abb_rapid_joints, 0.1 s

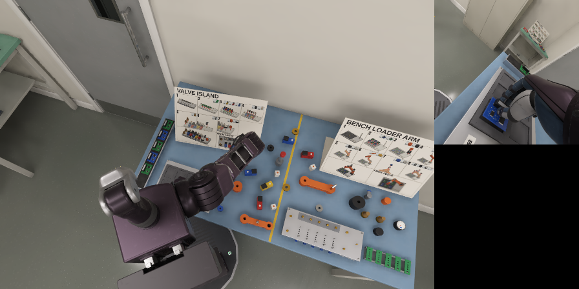R joints 43 52 -118 132 -16 -56 74, 231 -76 865, 0 0 -100, 72 70 0, 8, tips 13 28 105, 20 48 106, 5 49 105, -9 36 47, -18 35 42. Torso joints 801. Base. Camera -136 -143 2076, 39 -13 -91, -39 -92 -3
MoveAbsJ [43.4,51.5,-117.7,131.8,-16.5,-56.0,73.9], vmax, fine, tool0;
g_MoveTo 7.6;
Set_thumb [13.0,28.2,104.6];
Set_index [20.0,47.8,105.9];
Set_middle [5.1,48.9,104.8];
Set_ring [-8.9,35.9,46.8];
Set_little [-18.3,35.2,42.5];
Set_torso [801.5];
Set_base [0.0,0.0,0.0];

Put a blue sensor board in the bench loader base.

g_MoveTo 0.0;
Set_thumb [14.0,41.2,100.6];
Set_index [18.7,40.7,103.5];
Set_middle [5.1,44.8,103.8];
Set_ring [-9.1,36.1,46.6];
Set_little [-18.0,35.2,42.4];
Set_base [-0.1,-0.1,0.0];
